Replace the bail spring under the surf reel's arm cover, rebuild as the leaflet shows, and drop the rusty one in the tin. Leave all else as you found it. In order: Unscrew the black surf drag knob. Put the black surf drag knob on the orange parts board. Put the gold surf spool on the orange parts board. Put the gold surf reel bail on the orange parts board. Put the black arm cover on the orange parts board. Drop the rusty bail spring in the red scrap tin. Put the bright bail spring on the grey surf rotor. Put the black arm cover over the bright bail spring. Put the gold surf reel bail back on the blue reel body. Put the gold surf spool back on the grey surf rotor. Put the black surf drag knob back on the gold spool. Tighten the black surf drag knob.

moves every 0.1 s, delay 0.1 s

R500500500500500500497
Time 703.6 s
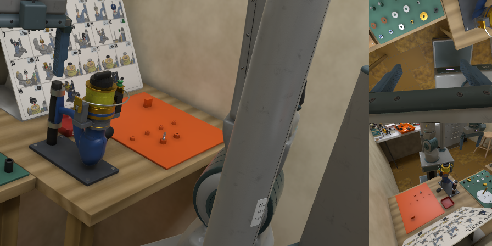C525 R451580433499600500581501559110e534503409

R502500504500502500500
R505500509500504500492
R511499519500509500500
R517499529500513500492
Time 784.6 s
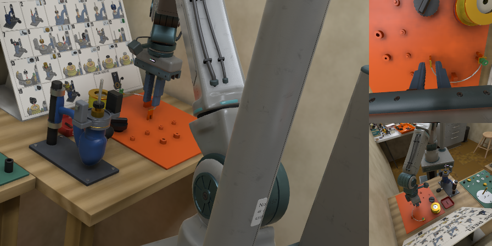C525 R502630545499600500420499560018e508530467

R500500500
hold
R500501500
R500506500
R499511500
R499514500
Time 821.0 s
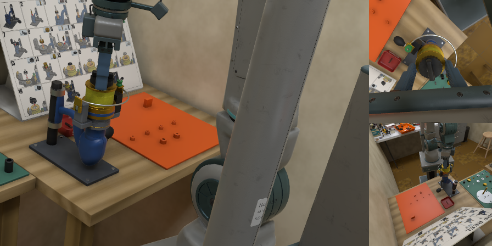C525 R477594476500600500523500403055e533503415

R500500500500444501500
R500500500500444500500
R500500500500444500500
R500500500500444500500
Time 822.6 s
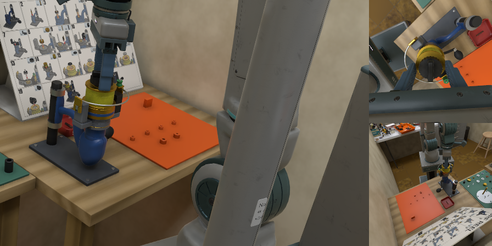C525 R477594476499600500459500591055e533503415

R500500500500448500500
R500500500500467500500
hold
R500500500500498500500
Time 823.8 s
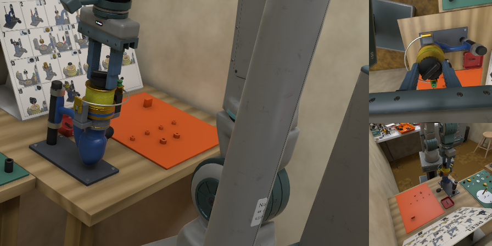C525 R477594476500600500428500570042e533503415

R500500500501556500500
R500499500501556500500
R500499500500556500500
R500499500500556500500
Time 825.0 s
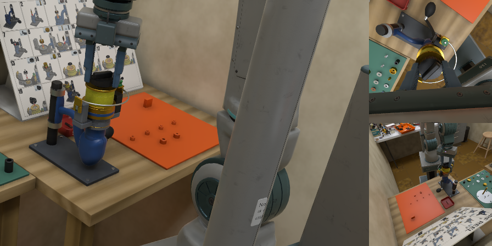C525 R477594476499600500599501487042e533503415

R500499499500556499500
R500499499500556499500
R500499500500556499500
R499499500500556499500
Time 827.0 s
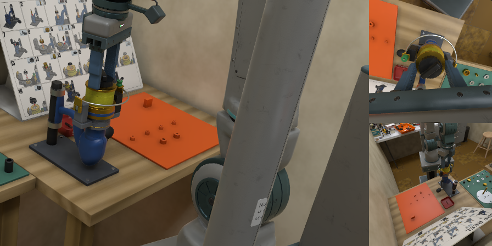C525 R477594476500600500479500402054e533503415

R500500500500446500500
R500500500500444500500
R500500500500444500500
R500500500500444500500
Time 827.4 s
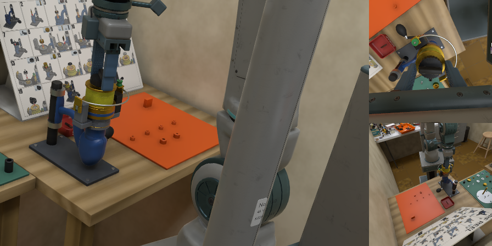C525 R477594476499600501555501416054e533503415

R500500500499444500500
R500500500499444500500
R500500500500444500500
R500500500500444500500
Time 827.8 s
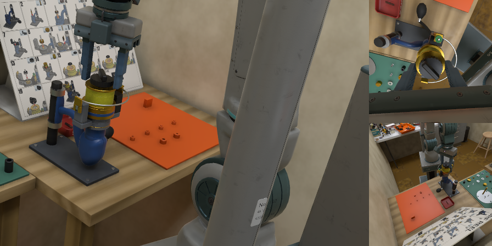C525 R477594476499600500599501484054e533503415

R500500500500444500500
R500500500500444500500
R501500500500444500500
R501500500500444500500
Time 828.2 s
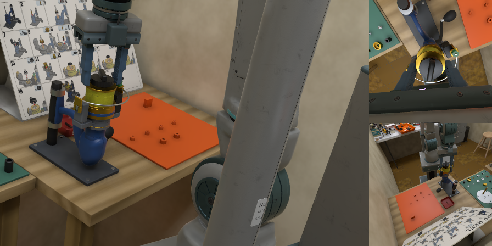C525 R477594476499600500578500563054e533503415

R500500500500444500500
R500499500500444500500
R500499500500444500500
R500500500500444500500
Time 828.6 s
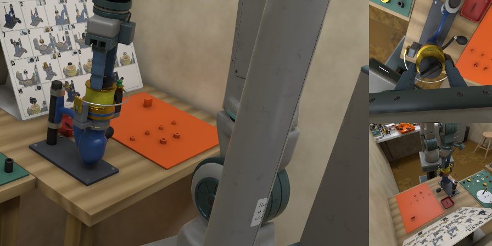C525 R477594476499600500506500600054e533503415

R500500500500444500500
R500500500500447500500
R500500500500454500500
R500500500500473500500
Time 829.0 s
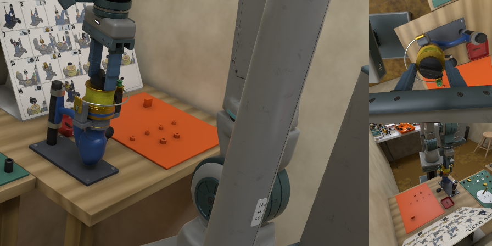C525 R477594476500600500433500574054e533503415

R500500500500490500500
hold
R500500500500500500460
R500500500500501500460
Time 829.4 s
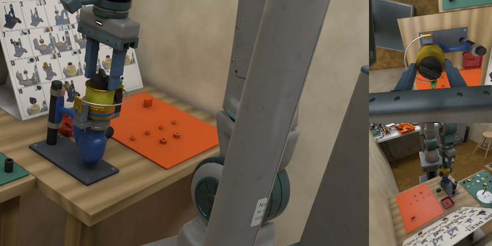C525 R477594476500600500422500562053e533503415

R500500500500501500460
R500500500500500500490
R500500500500503500490
R500500500500519500490
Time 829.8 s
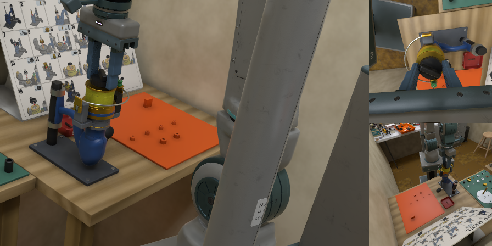C525 R477594476500600500422500563043e533503415

R500500500500537500500
R500500500500549500500
R500500500500554500500
R500500500500556500500
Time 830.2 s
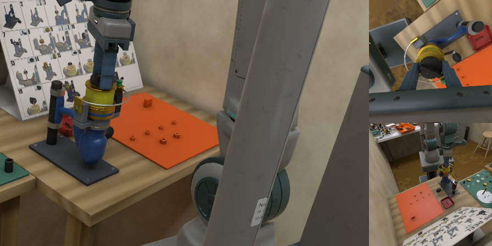C525 R477594476499600500468500595043e533503415

R500500500500556500500
R500500500500556500500
R500500500500556500500
R500500500500556500500
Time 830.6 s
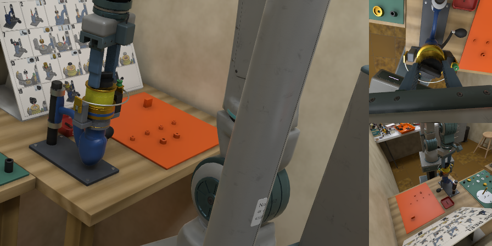C525 R477594476499600500549501587043e533503415

R500500500500556500500
R500500500500557500500
R500500499500557499500
R500500499500556499500
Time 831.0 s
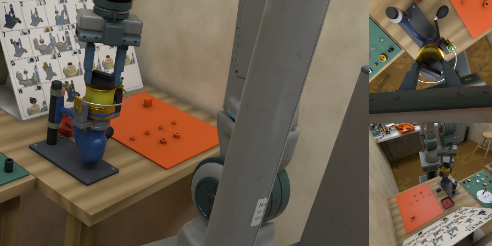C525 R477594476499600500598501522043e533503415

R500500499500556500500
R500500499500556500500
R500500499500556499500
R500500499500556500500
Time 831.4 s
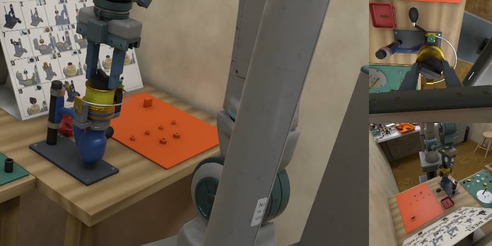C525 R477594476499600501582501443043e533503415

R499500500499556500500
R499499500499556500500
R499499500500556500500
R499499500500553500500
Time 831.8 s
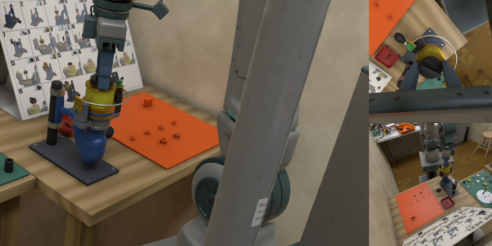C525 R477594476499600501513501401043e533503415

R499499500499546500500
R499499500499528500500
hold
hold
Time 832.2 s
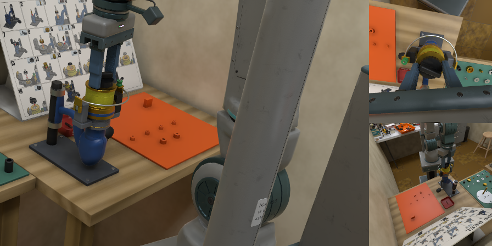C525 R477594476500600500461500408043e533503415

R499499500500501500500
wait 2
R499499500500501500514
R499499500500500500513
hold
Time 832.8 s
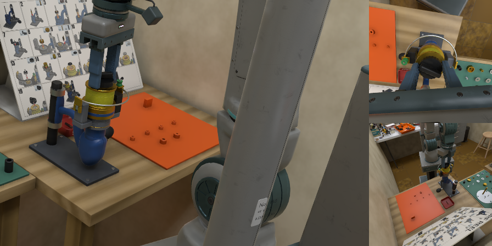C525 R477594476500600501460500408043e533503415

hold
R501499500
R501492500
R501483500499500501506
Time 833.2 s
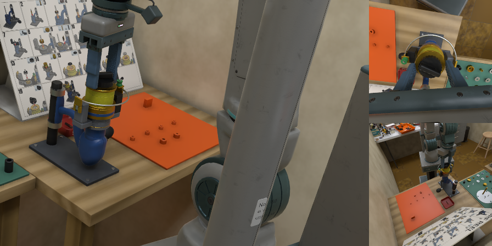C525 R477593476500600500460500408056e533503415

R503472497
R507464492500500500524
R515462485e524499482
R520464480500500500533
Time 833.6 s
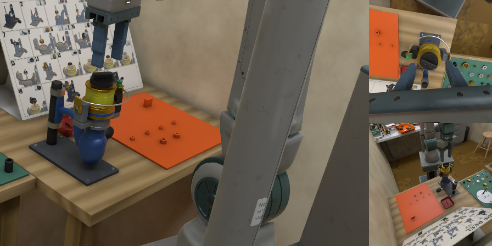C525 R479580473499600500460500408061e537503411

R518472481
R513480486
R507489493
R504495497
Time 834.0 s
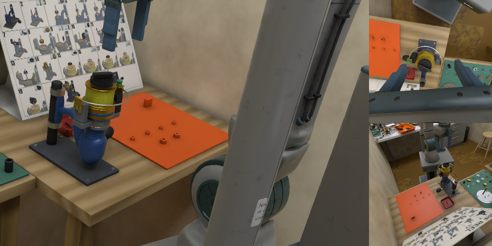C525 R486569466499600500460500408089e547503403

hold
R500500500500500499504
hold
hold
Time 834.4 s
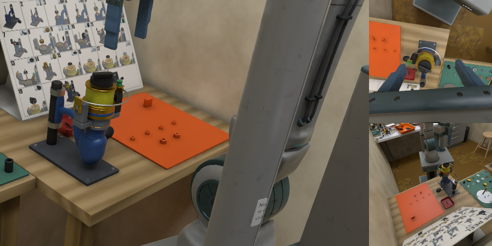C525 R487569465500600500460500408093e548503402

R500500500500500500497
hold
hold
hold
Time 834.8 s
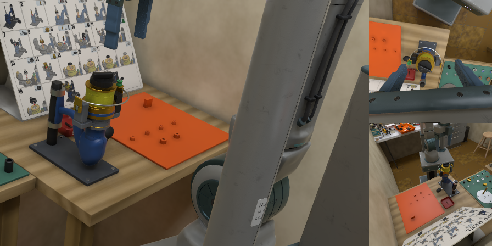C525 R487569465500600500460500408090e548503402

hold
hold
hold
hold
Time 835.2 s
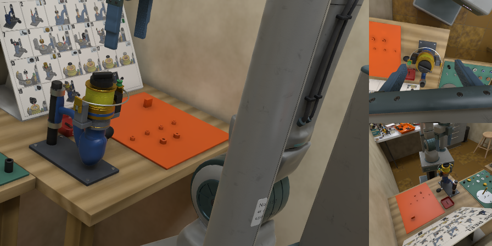C525 R487569465500600500460500408090e548503402

hold
hold
hold
hold
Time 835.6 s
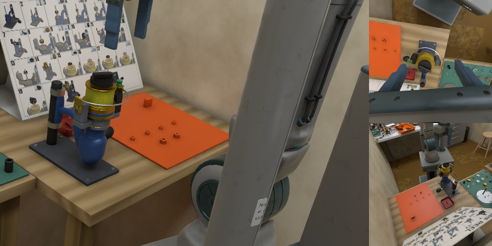C525 R487569465500600500460500408090e548503402

done
